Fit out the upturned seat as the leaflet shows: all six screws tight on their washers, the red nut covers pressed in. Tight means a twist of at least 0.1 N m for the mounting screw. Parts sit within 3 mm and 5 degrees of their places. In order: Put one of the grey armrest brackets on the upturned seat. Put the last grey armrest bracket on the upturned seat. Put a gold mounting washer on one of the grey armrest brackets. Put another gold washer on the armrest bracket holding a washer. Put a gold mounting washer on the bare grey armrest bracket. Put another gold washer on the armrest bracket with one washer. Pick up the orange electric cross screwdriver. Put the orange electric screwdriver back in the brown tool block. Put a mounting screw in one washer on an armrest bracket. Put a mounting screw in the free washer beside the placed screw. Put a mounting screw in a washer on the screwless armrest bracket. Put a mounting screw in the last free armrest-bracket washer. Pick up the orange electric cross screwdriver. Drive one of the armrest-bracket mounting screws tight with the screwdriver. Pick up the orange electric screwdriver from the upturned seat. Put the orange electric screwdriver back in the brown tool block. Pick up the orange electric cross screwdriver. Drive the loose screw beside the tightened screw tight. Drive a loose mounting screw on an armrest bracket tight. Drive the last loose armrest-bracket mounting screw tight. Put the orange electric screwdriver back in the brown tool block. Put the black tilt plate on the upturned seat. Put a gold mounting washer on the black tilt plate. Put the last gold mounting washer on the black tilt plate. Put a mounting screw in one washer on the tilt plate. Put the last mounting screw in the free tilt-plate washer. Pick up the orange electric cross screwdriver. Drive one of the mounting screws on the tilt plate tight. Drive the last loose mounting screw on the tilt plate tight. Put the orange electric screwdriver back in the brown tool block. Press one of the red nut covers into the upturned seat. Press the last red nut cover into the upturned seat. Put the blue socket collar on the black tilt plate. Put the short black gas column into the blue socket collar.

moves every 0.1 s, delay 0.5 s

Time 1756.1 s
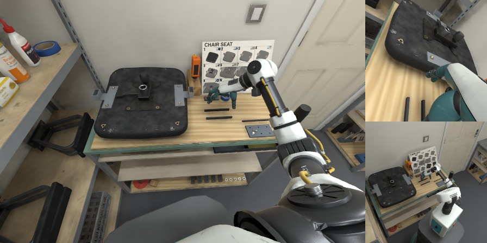C551 R551629380493600502405493531096t515488623i523606624m506606626r490541566l478539559e585602299 E480550

B500500475
B500500488
hold
hold
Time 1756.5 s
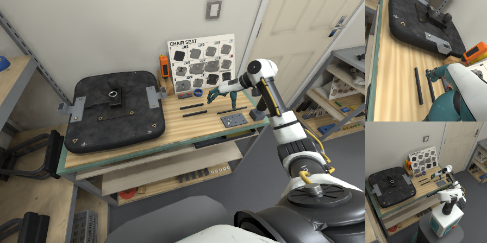C551 R548628380493600502405493531096t515488623i523606624m506606626r490541566l478539559e582602299 E480550

R501505499t500502501i500497501m500498500 B500500500
R502513500500501500500t500511501i500488501m500488499
R504522500500502500500t500511501m500488500
R504529500500503500500t500513500i501488500m500489500
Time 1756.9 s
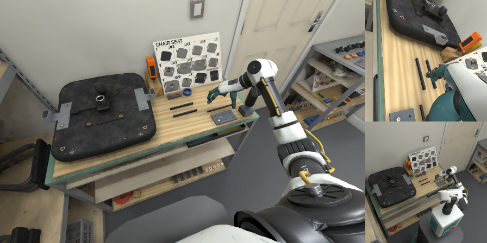C551 R548626383493600502404493527096t515488623i523606624m506606626r490541566l478539559e586599302 E480550

R504534501t500511500i501489500m500488500
R504535502500502500500t500513500i500488500m500488500
R503531501t500515500i500488500m500488500
R501527500501501500500t500513500i500488500m500488500
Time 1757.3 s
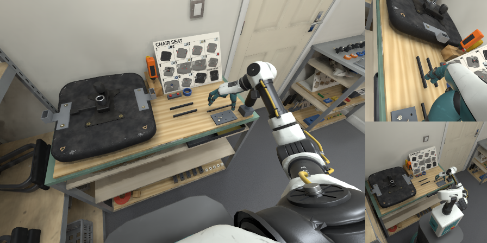C551 R545630380493600502405493529089t515495624i523598626m506599625r490541566l478539559e582601297 E480550

R499520499t500510500i500488500m500488500
R498514499t500509500i500488500m500488500
R499506499t500509500i500495500m500495500
Rt500503500i500495500m500495500
